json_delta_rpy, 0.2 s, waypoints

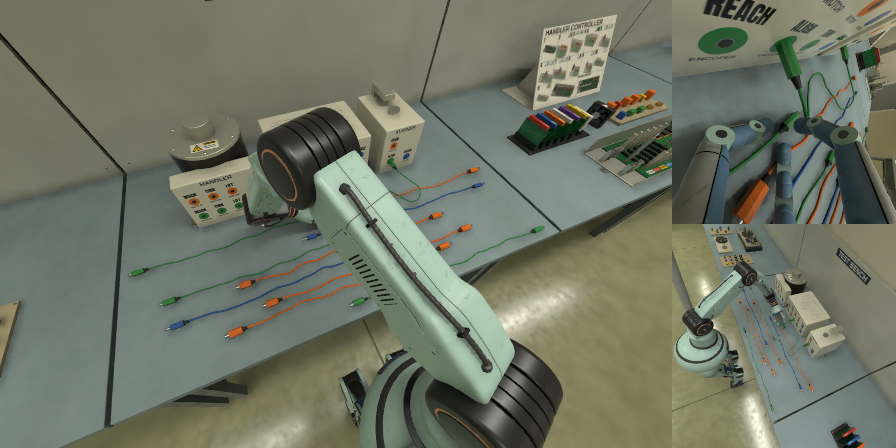R 528 7 23, 19 -80 -57, -77 -48 42, 27, tips 0 -22 146, 19 11 146, -19 11 146. Base. Head -22 55. Camera 39 183 669, 53 -22 -82, -38 -93 0

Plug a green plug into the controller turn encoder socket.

{"arm": {"position": {"x": 1.3, "y": -12.7, "z": -0.7}, "rotation": {"roll": 0.1, "pitch": -0.1, "yaw": -0.3}, "thumb": {"thumb_x": 0.0, "thumb_y": -0.1, "thumb_z": 0.0}, "index": {"index_x": 0.0, "index_y": 0.0, "index_z": -0.7}, "middle": {"middle_x": -0.1, "middle_y": 0.1, "middle_z": 0.1}}}
